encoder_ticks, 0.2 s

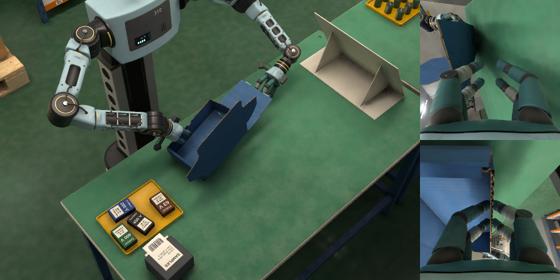R joints 77 56 -105 114 97 -43 -140, 389 -86 877, -4 56 -83, -99 -13 -4, 0, tips 19 -4 130, 19 8 131, -19 8 130, -19 -5 130. L joints 11 59 -30 74 -44 74 71, 428 281 860, 13 -92 -37, -5 36 -93, 20, tips 19 18 131, 19 -18 131, -19 -18 131, -19 18 131. Torso joints 733. Base. Camera 1423 -817 2500, -46 39 -80, 65 76 -1
2926,2680,848,3343,3156,1564,453,0,19,-4,130,19,8,131,-19,8,130,-19,-5,130,2172,2714,1703,2885,1545,2892,2856,20,19,18,131,19,-18,131,-19,-18,131,-19,18,131,733,0,0,2048

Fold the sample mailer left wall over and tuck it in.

2925,2680,848,3342,3156,1566,451,0,19,20,115,19,-28,103,-19,-26,105,-19,26,107,2173,2705,1694,2915,1534,2860,2874,20,19,18,131,19,-18,131,-19,-18,131,-19,19,131,733,0,0,2048
